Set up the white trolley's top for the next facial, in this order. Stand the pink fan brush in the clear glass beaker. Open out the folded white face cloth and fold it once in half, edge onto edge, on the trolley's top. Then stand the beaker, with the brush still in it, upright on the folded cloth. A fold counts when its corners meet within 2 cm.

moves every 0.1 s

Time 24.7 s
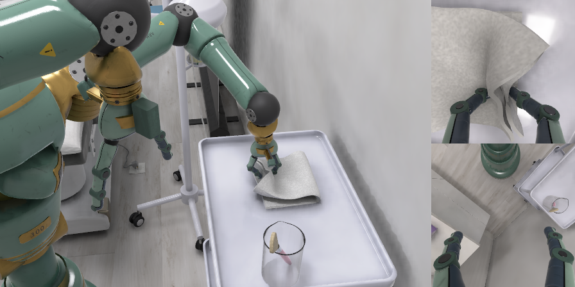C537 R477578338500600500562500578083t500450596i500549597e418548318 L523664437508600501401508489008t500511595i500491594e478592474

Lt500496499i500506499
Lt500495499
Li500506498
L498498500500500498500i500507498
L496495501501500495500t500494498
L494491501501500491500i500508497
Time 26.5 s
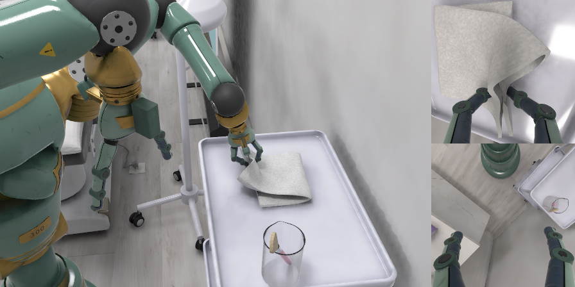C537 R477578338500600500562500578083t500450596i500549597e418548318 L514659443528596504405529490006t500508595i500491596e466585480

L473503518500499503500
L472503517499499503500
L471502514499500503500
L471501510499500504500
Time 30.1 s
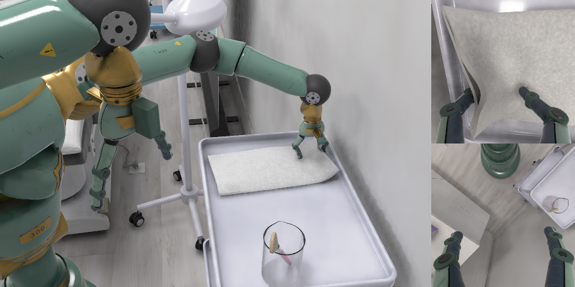C537 R477578338500600500562500578083t500450596i500549597e418548318 L551665456505600501401505489032t500522596i500479596e488603465

hold
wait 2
L499491500
L500483500
L500476501
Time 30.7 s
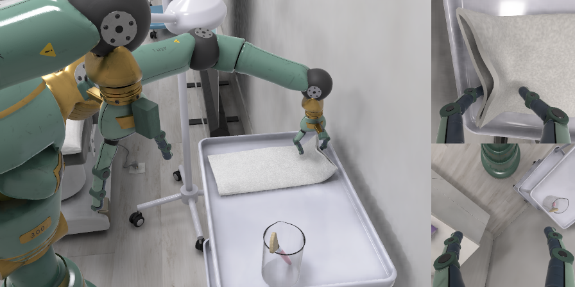C537 R477578338500600500562500578083t500450596i500549597e418548318 L551660456505600501401505489032t500522596i500479596e488602465

L498473501500501500500t500502500i500498500
L496478501500506501500
L495485501499512501500
L494489500499516501500
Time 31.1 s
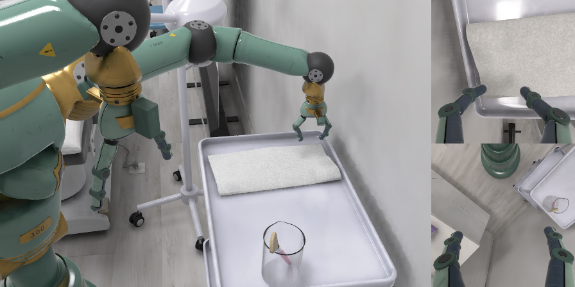C537 R477578338500600500562500578083t500450596i500549597e418548318 L550652457504600499400504501035t500524596i500477596e487599467

L493490501499518501500
L493491501499518502500
L492491501499518502500
L492491501499518501500
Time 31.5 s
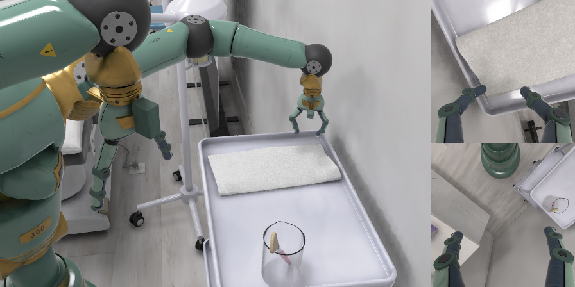C537 R477578338500600500562500578083t500450596i500549597e418548318 L548649457502600497403502525035t500524596i500477596e485597468

L491491501499518501500
L491491501499518502500
L491491500499518502500
L491491501499518501500
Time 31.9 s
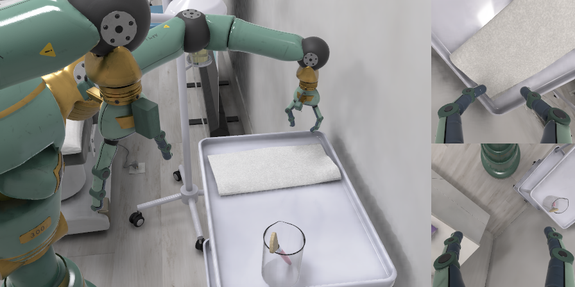C537 R477578338500600500562500578083t500450596i500549597e418548318 L545645458498600496415500553035t500524596i500477596e484594470

L490491501499517501500
L491491501499517502500
L491491501499518502500
L491491501499518502500
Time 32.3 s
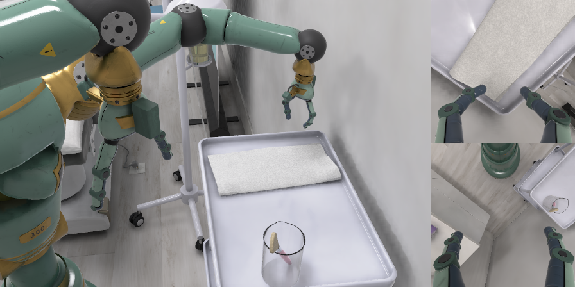C537 R477578338500600500562500578083t500450596i500549597e418548318 L541642458494600495432499574035t500524596i500477596e482592471

L491491501499518501500
L491491501499518501500
L491491501499518502500
L491491500499518502500
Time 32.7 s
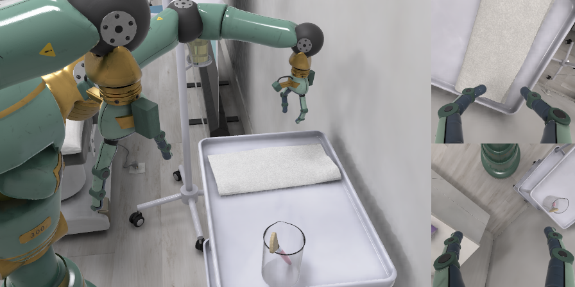C537 R477578338500600500562500578083t500450596i500549597e418548318 L538638459490599496455499589035t500524596i500477596e480590472

L491491501499518501500
L491491501499518501500
L491491501499517502500
L492492501500515501500
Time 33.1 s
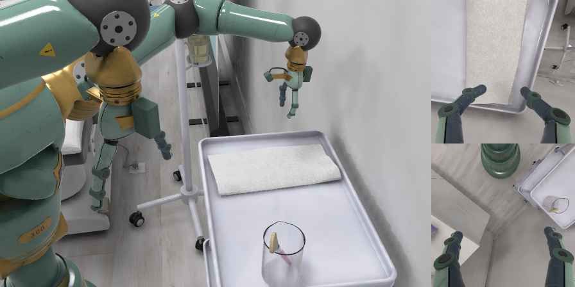C537 R477578338500600500562500578083t500450596i500549597e418548318 L535635459487599497480500598035t500524596i500477596e478588473

L493493501500513501500e497503502
L495496500500508501500e499505501
Le502503499
hold
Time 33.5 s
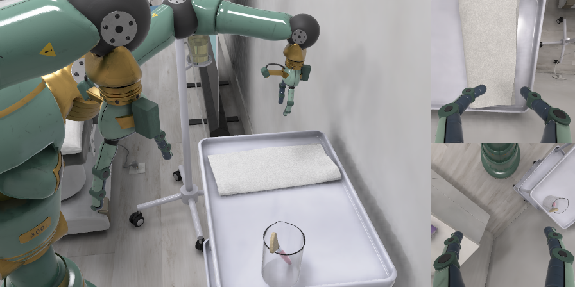C537 R477578338500600500562500578083t500450596i500549597e418548318 L534634459486599499489500599035t500524596i500477596e478588474

hold
L500505502499500499500
L503513505499499497500
L508524508500498495500
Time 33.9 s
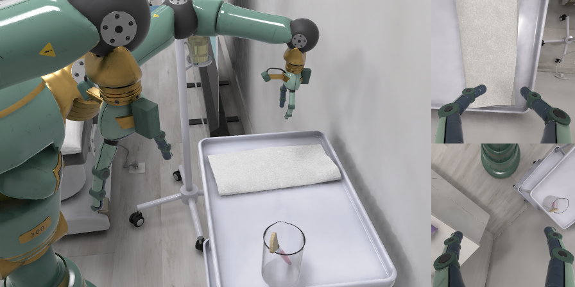C537 R477578338500600500562500578083t500450596i500549597e418548318 L535638461489599498488501599035t500524596i500477596e478588474

L512534512500497494500
L514539514499497493500
L513540513499498493500
L510534511500498494500
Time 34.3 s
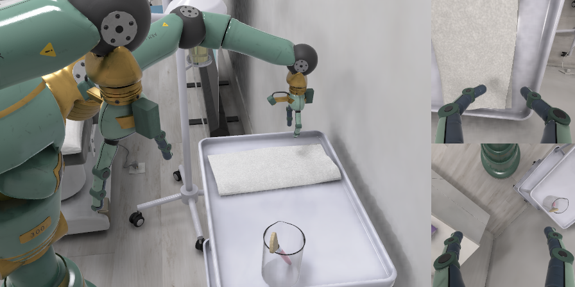C537 R477578338500600500562500578083t500450596i500549597e418548318 L542655466498600497485503599035t500524596i500477596e481593472

L506526507500498496500
L502521503
L500518501
L499516500
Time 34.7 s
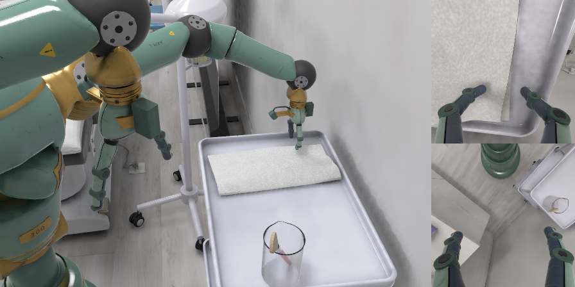C537 R477578338500600500562500578083t500450596i500549597e418548318 L544664468501600496483504599035t500524596i500477596e484597470

L498513500
L498507500
hold
hold
Lt500495500i500505501
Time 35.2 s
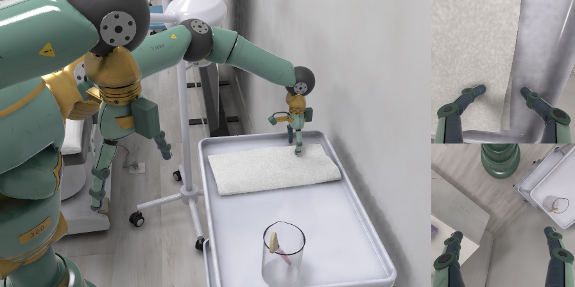C537 R477578338500600500562500578083t500450596i500549597e418548318 L543667468501600496483504599036t500524596i500477596e485599469

hold
Lt500495500
Lt500495500i500505500
Lt500495500i500506500
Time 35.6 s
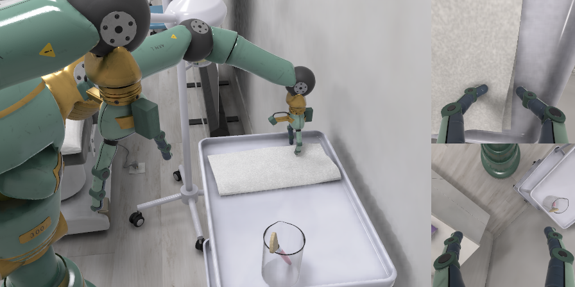C537 R477578338500600500562500578083t500450596i500549597e418548318 L543667468501600496483504599028t500518597i500479597e485599469

Lt500495500
Lt500495500i500506500
Lt500495500i500506500
Lt500495500
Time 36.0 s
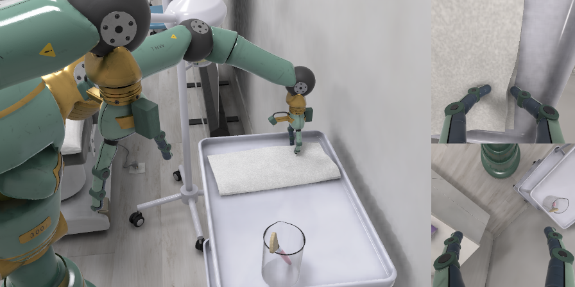C537 R477578338500600500562500578083t500450596i500549597e418548318 L543667468501600496483504599019t500512597i500482597e485599469

Lt500494500i500506500
Lt500494499i500507499
Lt500493499
Lt500495499i500504499
Lt500493497i500510497
Lt500491496i500515495
hold
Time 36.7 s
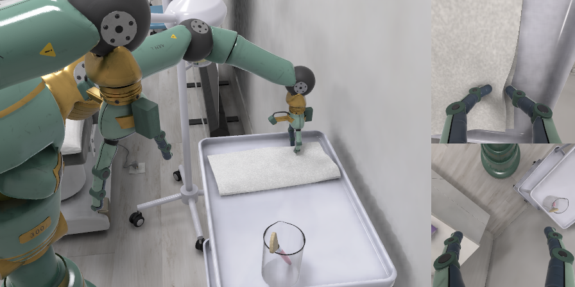C537 R477578338500600500562500578083t500450596i500549597e418548318 L543667468501600496483504599012t500507596i500484597e485599469

hold
L498495500
L498491500
L498488500t500496498
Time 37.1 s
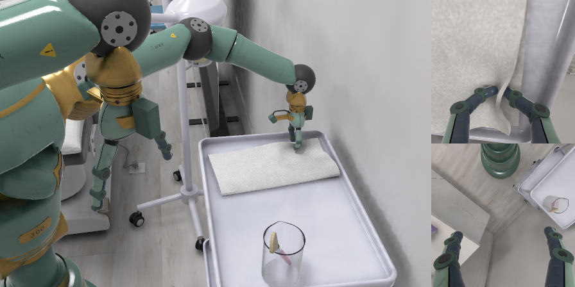C537 R477578338500600500562500578083t500450596i500549597e418548318 L543666468501600496483504599002t500503595i500490595e484598469

L499488500
L499491500t500495498i500508497
hold
hold
